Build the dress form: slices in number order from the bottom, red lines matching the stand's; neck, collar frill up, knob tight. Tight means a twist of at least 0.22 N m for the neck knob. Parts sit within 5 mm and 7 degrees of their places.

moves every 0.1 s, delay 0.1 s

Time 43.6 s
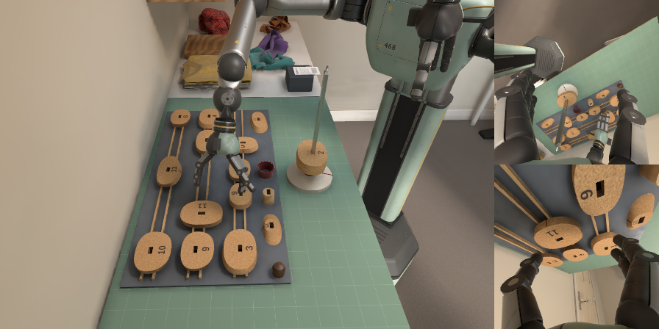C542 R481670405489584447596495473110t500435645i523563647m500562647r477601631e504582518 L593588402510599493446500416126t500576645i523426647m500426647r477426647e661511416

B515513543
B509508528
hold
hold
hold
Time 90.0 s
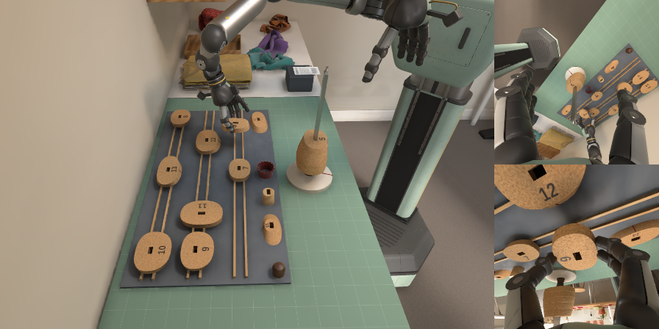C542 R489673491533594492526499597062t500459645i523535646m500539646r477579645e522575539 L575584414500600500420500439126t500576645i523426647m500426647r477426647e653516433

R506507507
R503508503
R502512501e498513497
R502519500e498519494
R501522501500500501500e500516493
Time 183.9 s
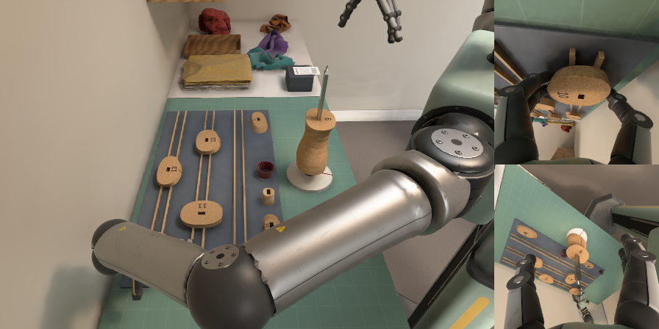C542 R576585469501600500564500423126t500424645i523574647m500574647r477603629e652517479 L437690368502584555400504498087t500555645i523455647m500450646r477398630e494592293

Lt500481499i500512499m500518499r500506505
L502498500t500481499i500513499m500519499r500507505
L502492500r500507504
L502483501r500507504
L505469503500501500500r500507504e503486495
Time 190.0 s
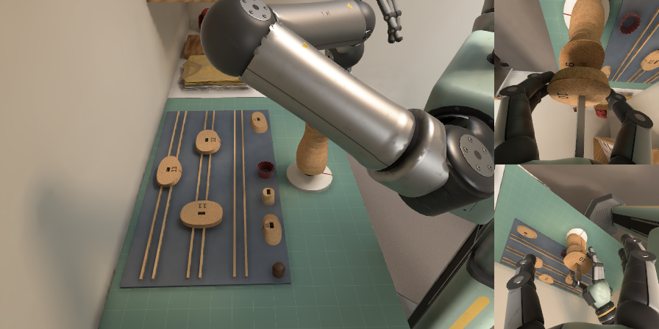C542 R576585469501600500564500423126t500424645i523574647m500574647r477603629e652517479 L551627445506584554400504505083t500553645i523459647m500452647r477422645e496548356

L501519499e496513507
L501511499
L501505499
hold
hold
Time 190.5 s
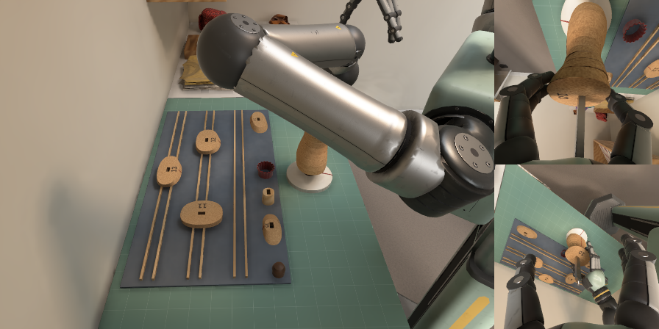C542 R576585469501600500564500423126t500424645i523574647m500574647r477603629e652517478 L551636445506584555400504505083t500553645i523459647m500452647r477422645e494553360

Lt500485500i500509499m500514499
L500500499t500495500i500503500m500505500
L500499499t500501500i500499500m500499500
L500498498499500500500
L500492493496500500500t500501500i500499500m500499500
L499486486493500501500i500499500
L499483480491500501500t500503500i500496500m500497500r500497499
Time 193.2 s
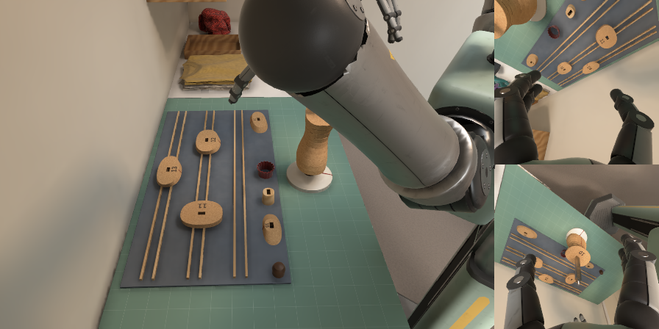C542 R576585469501600500564500423126t500424645i523574647m500574647r477603629e652517478 L503595413471590533429503430109t500564645i523438647m500438647r477400631e510530317

L477547490501483502500e485514511
L479547492502484503500e485514515
L481549492502484503500e484515520
L483549493501484503500e484515525
L483550493501483503500e484516529
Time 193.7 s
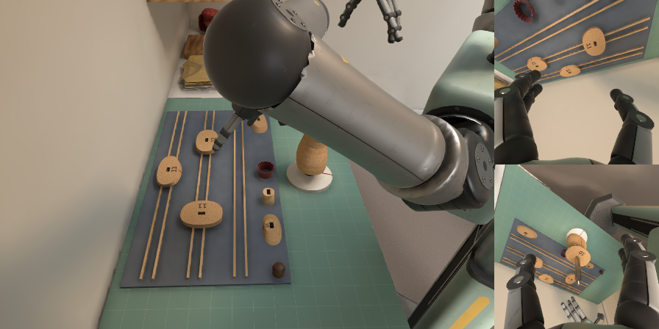C542 R576585469501600500564500423126t500424645i523574647m500574647r477603629e652517479 L489621408459588524454503411109t500564645i523438647m500438647r477400631e501538323

L484550494501483502500e485518532
L485551495501483502500e485521535
L486551495501484503500e486524537
L486550495500484503500e488526538
L488548495500485502500e490529535
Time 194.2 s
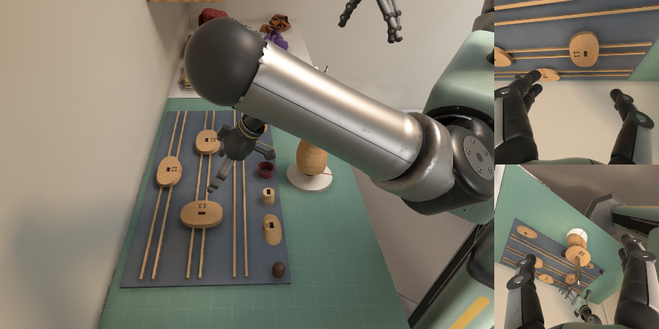C542 R576585469501600500564500423126t500424645i523574647m500574647r477603629e652517479 L479652404448585509488503401109t500564645i523438647m500438647r477400631e493548341

L490544495500486502500e492529531
L492533496501491502500e494523520
L495520498501496501500
L499508498
L501502499
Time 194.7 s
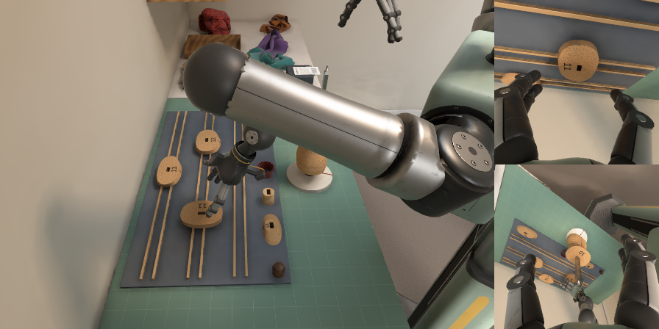C542 R576585469501600500564500423126t500424645i523574647m500574647r477603629e652517479 L474670403446584499506503400109t500564645i523438647m500438647r477400631e490561354

hold
hold
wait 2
L499504499t500496500i500503500m500504500r500498498
L496511499500501500500t500497500i500501500m500502500
L492521500500502500500t500492502i500506501m500506501r500500499
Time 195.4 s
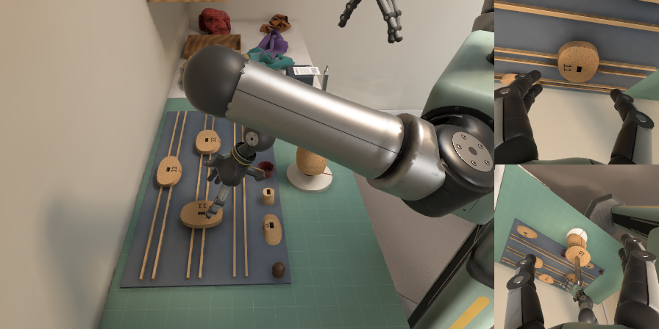C542 R576585469501600500564500423126t500424645i523574647m500574647r477603629e652517479 L473671403445584500505503400108t500564645i523438647m500438647r477400631e489562354

L489529501500503500500t500499500i500502500m500502500r500497497e492526497
L489531500500503500500t500498501i500503501m500503501r500497497e490535491
L491527499t500492501i500507501m500508501r500498499e491536487
L494520499501501500500t500500499i500500499m500500499r500496496e495525492
L496512499t500496500i500503500m500503500r500497497e498512498
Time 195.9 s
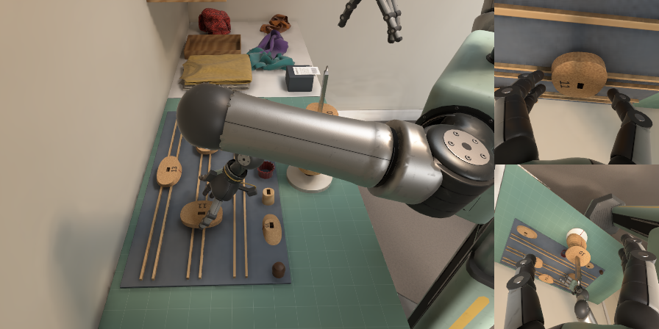C542 R576585469501600500564500423126t500424645i523574647m500574647r477603629e652517479 L468684403446584501502502400099t500560646i523442647m500443647r477402633e485576351

L499505500t500504499i500496499m500496499r500496497e499506499
hold
hold
hold
Lm500499500
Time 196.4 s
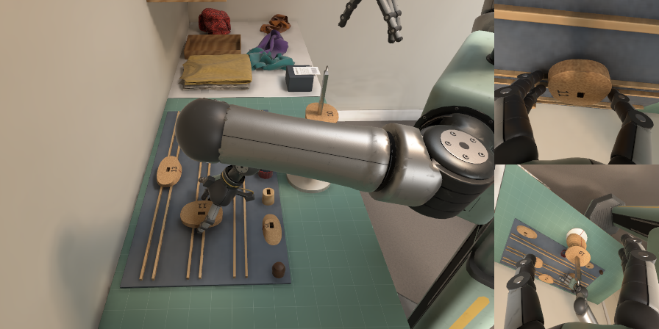C542 R576585469501600500564500423126t500424645i523574647m500574647r477603629e652517478 L467689403446584502501503400099t500559645i523442647m500443647r477397629e485580350

Lt500496500i500501500m500502500
Lt500493500i500505500m500506500
L502499499t500490500i500508500m500509500
Lt500491500i500511500m500505500
Li500505500m500505500
Lt500502500i500502500m500503500
Lt500495501i500507501m500508501r500504504
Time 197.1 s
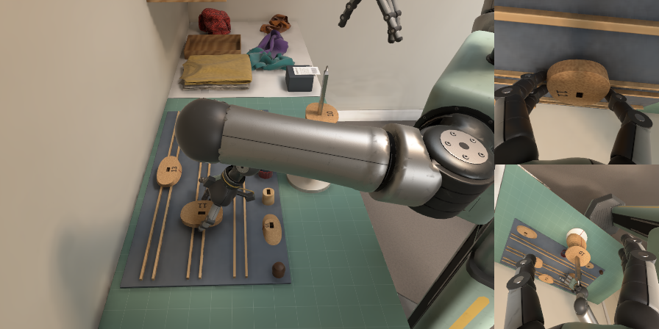C542 R576585469501600500564500423126t500424645i523574647m500574647r477603629e652517478 L467689403446584502501503400086t500553645i523448646m500449646r477397629e485580350

Lt500487500i500512500m500513500r500506505
Lt500484500i500512500m500513500r500506505
Lt500481499i500514499m500515499r500506505
L501498500r500506505
L501492500r500506505
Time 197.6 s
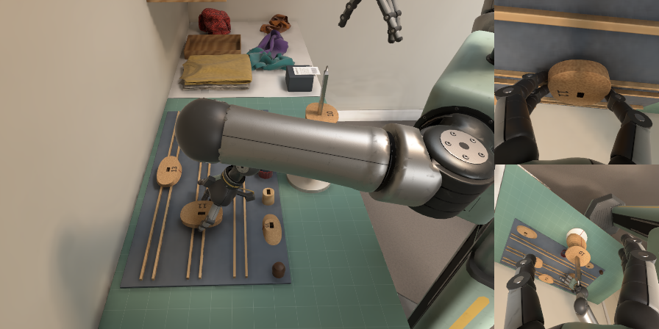C542 R576585469501600500564500423126t500424645i523574647m500574647r477603629e652517478 L467689403446584502501503400084t500553645i523451647m500451647r477404635e485580350

L501484500500501501500r500506504
L504470501500502501500
L507457505500505500500i500514500r500503502
L512452510500510500500r500504502e505470489
L517454514499515500500e506470490
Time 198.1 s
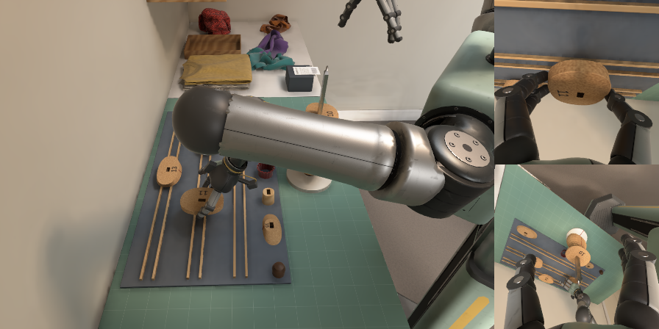C542 R576585469501600500564500423126t500424645i523574647m500574647r477603629e652517478 L469674405446584506495503400084t500553645i523451647m500451647r477411640e485573347

L521456519499518500500e506475491
L523458521500519500500r500504502e507477492
L524459521500518500500r500505502e508477493
L524459521500518500500e508479493
L524458522500519500500r500504502e509479493
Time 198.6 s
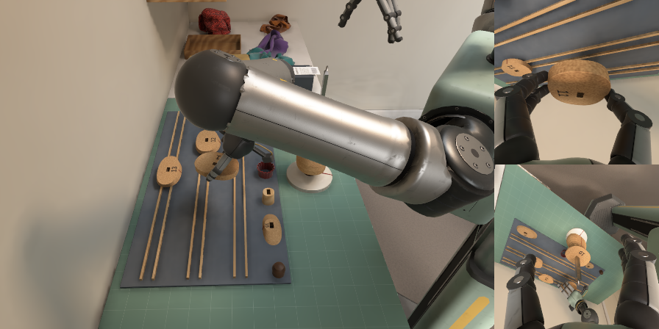C542 R576585469501600500564500423126t500424645i523574647m500574647r477603629e652517479 L480653415450584521465503406084t500553645i523451647m500451647r477417643e489558342

L524458522500518500500
L524459522500518500500
L524459522500519500500
L524460521500518500500
L524458521500518500500e509484495
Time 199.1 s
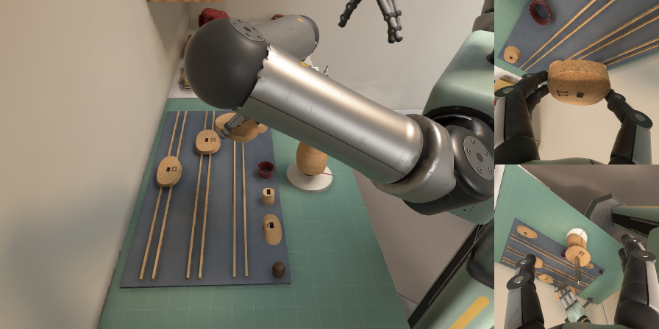C542 R576585469501600500564500423126t500424645i523574647m500574647r477603629e652517479 L494629429461584539432502426084t500552645i523450647m500451647r477421645e494547338

L524458521500518500500e510484496
L524458521500519500500e509486497
L525457520500519500500e508487499
L525457518500518499500e508488500
L524460514500517499500e508489500
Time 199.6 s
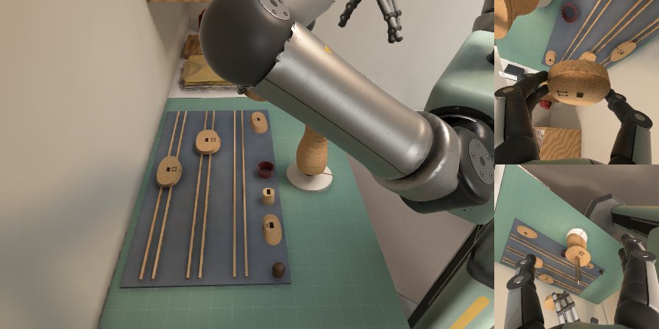C542 R576585469501600500564500423126t500424645i523574647m500574647r477603629e652517478 L508606440477584549411502454084t500552645i523450647m500451647r477421645e499539336

L525465510501516500500e507490499
L535474506501516500500e506492500
L544484502500517500500e505494503
L548493501500518500500e504496506
L550498502500518500500
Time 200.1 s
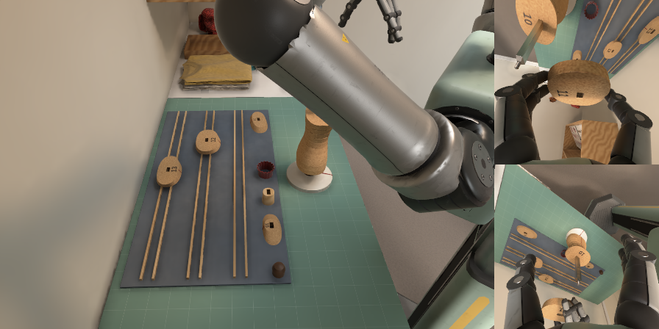C542 R576585469501600500564500423126t500424645i523574647m500574647r477603629e652517479 L527592445494584554401503485084t500552645i523450647m500451647r477421645e503533336

L548502501500515500500
L544504501500512499500
L532503501500507499500
L521502500
L511501499
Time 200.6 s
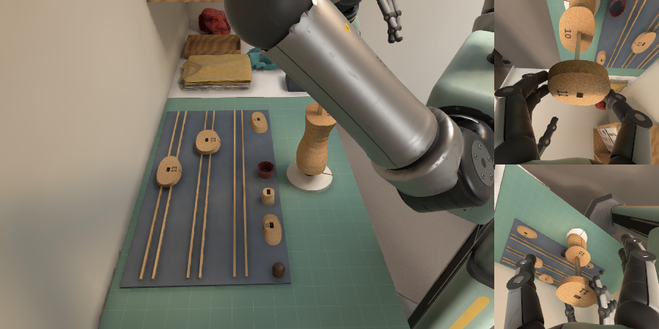C542 R577585469501600500564500423126t500424645i523574647m500574647r477603629e652517479 L548593446505584554400503506084t500552645i523450647m500451647r477421645e505531343

hold
hold
hold
hold
L501499500
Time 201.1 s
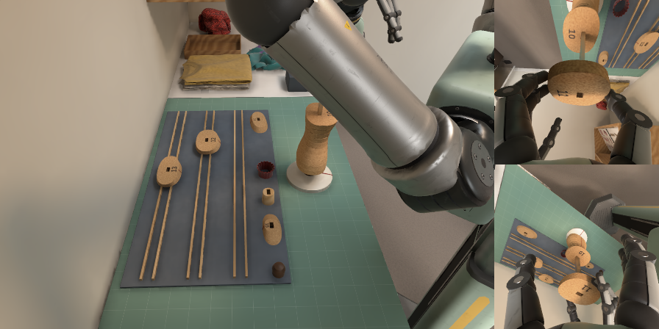C542 R576585469501600500564500423126t500424645i523574647m500574647r477603629e652517479 L551593446506584554400503506084t500552645i523450647m500451647r477421645e506531344

L501500500499500499500
L501500500499500498500
L500501501
L500504500
L501509499
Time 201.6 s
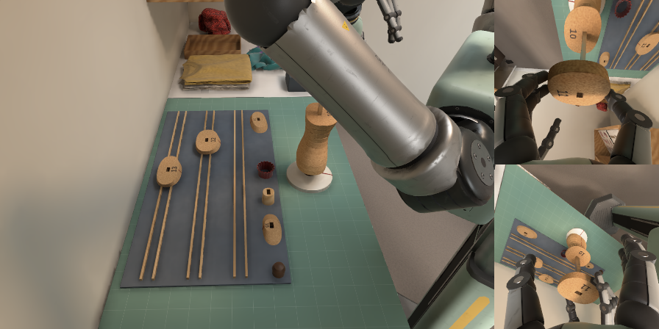C542 R576585469501600500564500423126t500424645i523574647m500574647r477603629e652517479 L551594447507584554400505506084t500552645i523450647m500451647r477421645e505532345

L501512498e497503502
L501514498e497504502
L500515499e496506503
L500517499e495507505
L500522499e493509507
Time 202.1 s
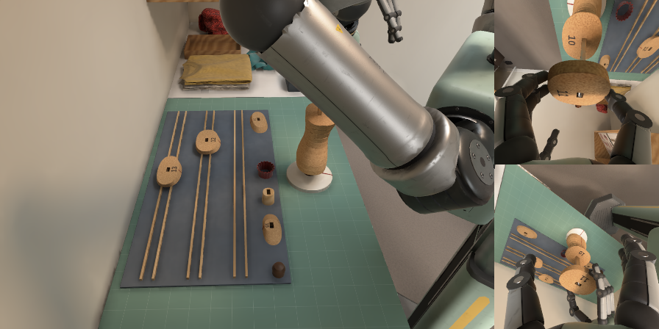C542 R577585469501600500564500423126t500424645i523574647m500574647r477603629e652518478 L551602447507584554400505506084t500552645i523450647m500451647r477421645e504534346

L500531499e491513510
L500541499e489517514
L500547500e488520517
L500542500e489521516
L500534499e491518512
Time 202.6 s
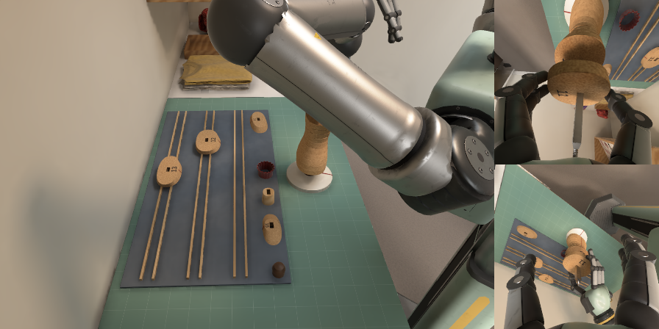C542 R577585469501600500564500423126t500424645i523574647m500574647r477603629e652517479 L551622446507584553400505506084t500552645i523450647m500451646r477421645e499541353

L500522499e494512508
L500513500500500500500e495508504
L500505499e498504501
L500501499e499501500
L500500499500500500500
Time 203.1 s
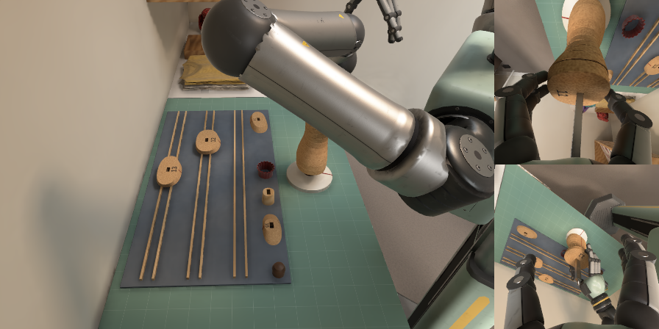C542 R577585469501600500564500423126t500424645i523574647m500574647r477603629e652517479 L551631446508584553400505506084t500552645i523450647m500450646r477421645e497547357

hold
Lt500483500i500509500m500516500r500501500
Lt500489502i500502501m500510501r500497498
Lt500501504i500487501m500498503r500488494
Lt500514503i500465494m500484502r500481489
L501501500t500523499i500457487m500479500r500483489
Li500464484m500485498r500487490
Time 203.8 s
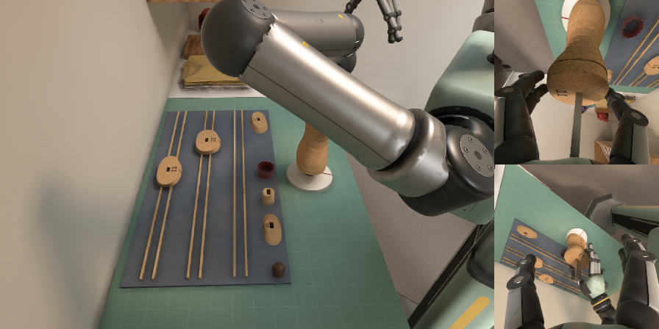C542 R576585469501600500564500423126t500424645i523574647m500574647r477603629e652517479 L550631446508584553400505506092t500555648i523436647m500445649r477410639e496547357

Lm500490498r500493494
Lt500506498i500490492r500496496
Lr500498498
L501498497t500500499m500501500
L500493492498500500500t500496500m500506500
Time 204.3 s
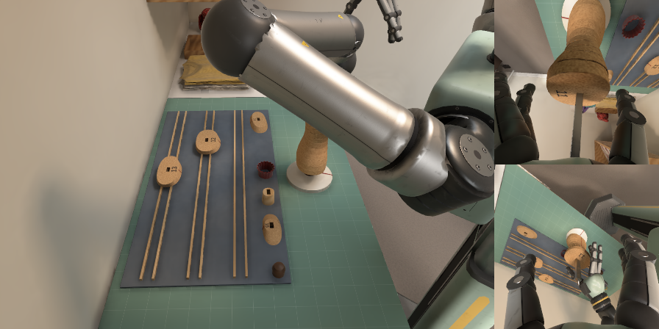C542 R577585469501600500564500423126t500424645i523574647m500574647r477603629e652517479 L550632447508584553400505506126t500575645i523399630m500426647r477398630e496547357

L498487486495500501500t500492500m500509500
L498483480493500501500t500490500m500510500
L498483475492500501500t500498501m500502501r500501501
L497485473491500501500t500493501i500503503m500511502r500504504
L496488474492500501500t500502499i500499500m500501499r500499500
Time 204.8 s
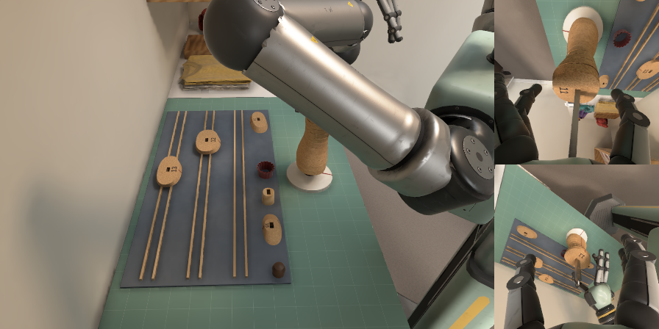C542 R577585469501600500564500423126t500424645i523574647m500574647r477603629e652517479 L549625438507589545400505506112t500566646i523398629m500437647r477397629e498542350

L493489482495500501500t500498499r500499499e503492483
L488488490t500499498m500498498
L476483491501499499500t500496501i500501500m500506501r500500499
L465478490t500489502i500503502m500518502r500502502
L456477490502499499500t500499500i500498498m500499500r500498498
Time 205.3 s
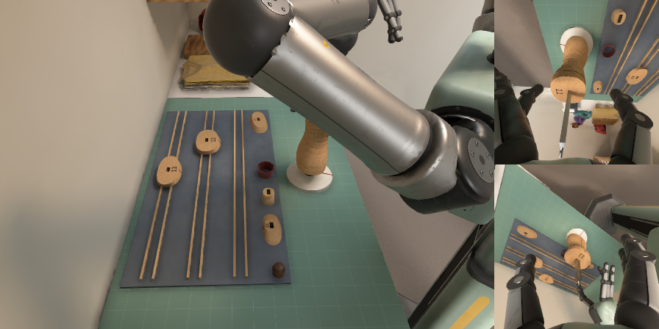C542 R577585469501600500564500423126t500424645i523574647m500574647r477603629e652517479 L542618430506592539400504505106t500564645i523399631m500440647r477400631e499539339

L451481494502499499500i500498498r500496496
L449489501502498498500i500498498r500496496e496511479
L449497508502498498500t500502499i500497498r500496496
L451506515502499499500i500497498r500498498
L454514519502499500500
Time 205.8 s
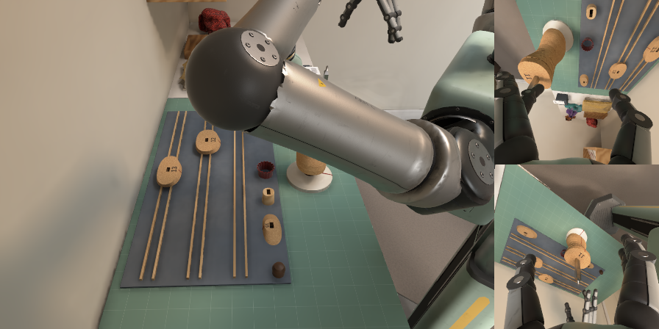C542 R576585469501600500564500423126t500424645i523574647m500574647r477603629e652517479 L518610428508590542400507503104t500562646i523404635m500440647r477401632e496546324

L458520523502498500500i500496496e491512516
L461525525503498499500i500496496e491513520
L465529528503498499500r500497498e491515523
L468531529503498499500i500498498
L471532530503499500500r500496496
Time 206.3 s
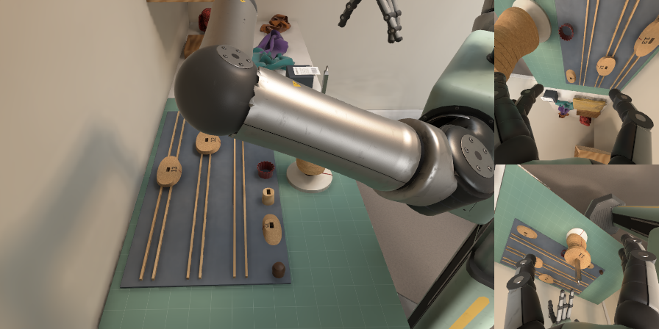C542 R576585469501600500564500423126t500424645i523574647m500574647r477603629e652517479 L492623442510588546401510501105t500562645i523398630m500440647r477402633e491553333

L473534530503499500500r500497497
L475535531503498499500
L476537532503498499500
L478537532503498499500
L480537532503499499500
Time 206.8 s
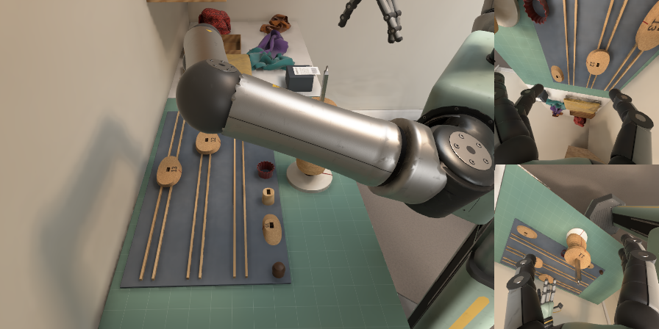C542 R576585469501600500564500423126t500424645i523574647m500574647r477603629e652517478 L477640457510586549401512499105t500562645i523398629m500440647r477398629e487565350

L480538532503499499500e504527539
L481537531503498500500
L483535530503498500500
L485534528503498499500
L490524521
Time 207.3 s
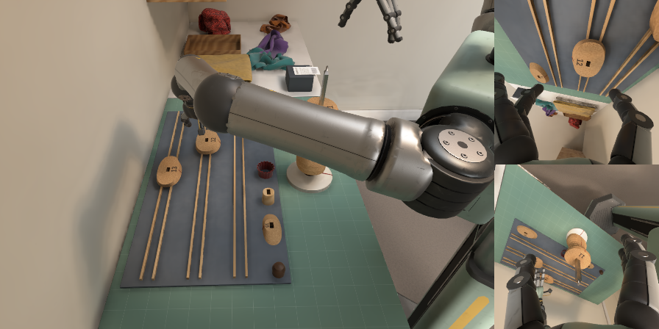C542 R576585469501600500564500423126t500424645i523574647m500574647r477603629e652517478 L464663476511584553401515498105t500562645i523398629m500440647r477398629e490581370

L495514514
L498505507
hold
hold
hold
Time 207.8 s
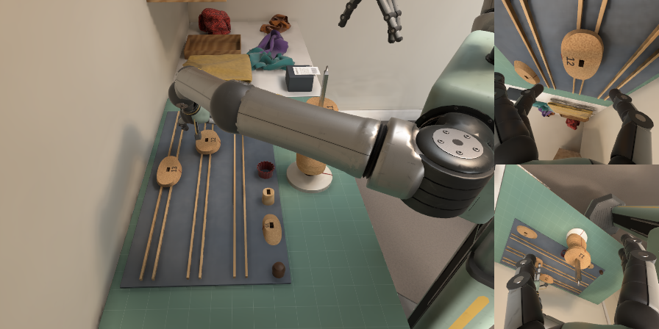C542 R577585469501600500564500423126t500424645i523574647m500574647r477603629e652517478 L461671483511583555401515497105t500562645i523398629m500440647r477398629e495588380

L501505499500499500500t500498500m500501500
L502512499500497500500t500495500m500504500
L503522499500495500500
L503530499501493500500m500504500
L503531501501494500500t500498500m500503500
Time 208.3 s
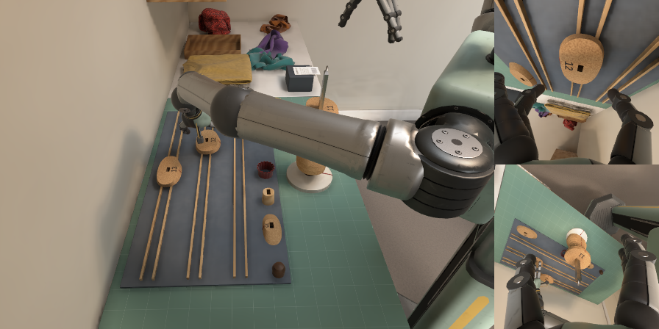C542 R577585469501600500564500423126t500424645i523574647m500574647r477603629e652517478 L461677483509583555401515493099t500559645i523398629m500442647r477398629e495592380

L502528503500496501500t500500501i500500501m500503500
L501520504t500494501i500503503m500512501r500504503
L501512503t500499500i500500501m500501500r500499500
L501504501t500496500m500505500r500499500
Lt500501499i500499499m500495499
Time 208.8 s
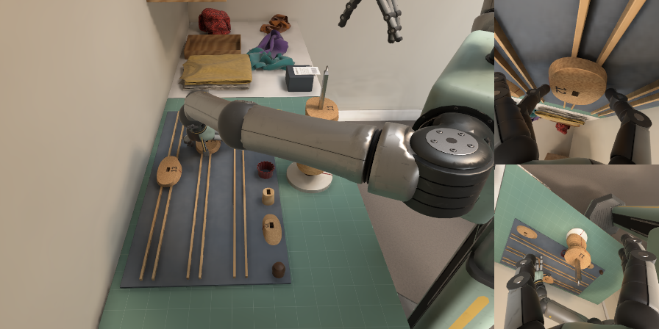C542 R576585469501600500564500423126t500424645i523574647m500574647r477603629e652517478 L462689485505583556402515487088t500556646i523399630m500450647r477399631e497601383

L500499498
Li500498498
Lt500498500i500498498m500502500r500499499
L501500499t500494500m500507500
L501501499t500493500m500510500
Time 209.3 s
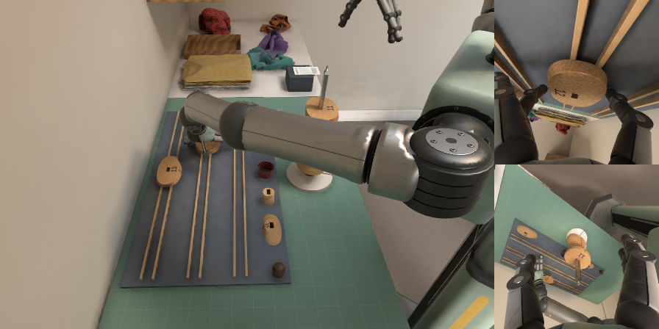C542 R576585469501600500564500423126t500424645i523574647m500574647r477603629e652517478 L462691485505583556402514487092t500556645i523399631m500446647r477399631e498601384

Lt500490500m500501500
Lt500499500i500498498m500503500
Lt500495500i500500499m500511500r500501500
Lt500489500i500503502m500523498r500503503
Lt500485500i500505504m500525498r500506505
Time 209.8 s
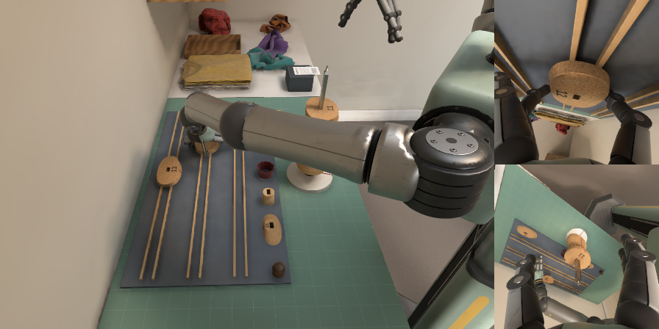C542 R577585469501600500564500423126t500424645i523574647m500574647r477603629e652517478 L462691485504583556402514487080t500551645i523401632m500453647r477400632e498601384

Lt500483499i500505504m500527496r500506505
Lt500480499i500503502m500527496r500506505
L500499498i500502502r500505504
L501493498i500502501
L501485498
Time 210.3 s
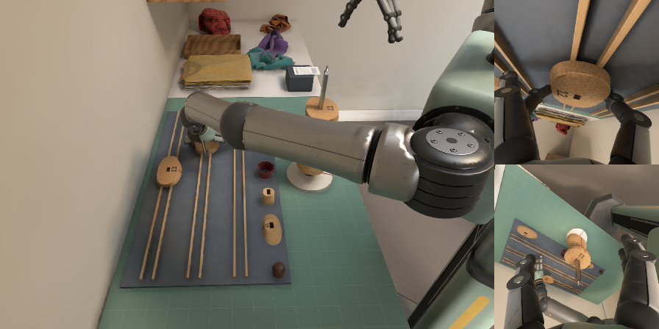C542 R577585469501600500564500423126t500424645i523574647m500574647r477603629e652517478 L462691485505583556402514487077t500550645i523409639m500455647r477409639e498601384

L503470498
L508459495
L514453492i500497498r500501501e489467481
L520453490500501499500e490466480
L526455488500502499500
